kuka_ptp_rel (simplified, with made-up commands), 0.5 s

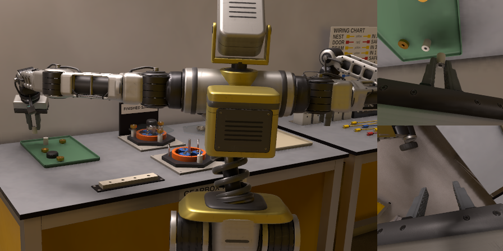R joints 86 82 -69 126 -80 104 -45, 319 -330 1021, 0 0 -100, 100 0 0, 50. L joints 85 76 -91 47 105 -63 -29, 470 667 927, 41 3 -91, -6 100 0, 17. Torso joints 400. Base. Camera -1326 172 1409, 97 -3 -25, -2 -100 4

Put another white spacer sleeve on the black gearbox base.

L: PTP_REL {A1 0.31, A2 11.83, A3 3.40, A4 31.28, A5 -2.53, A6 -3.25, A7 -0.86}
L: GRIP(0.0)
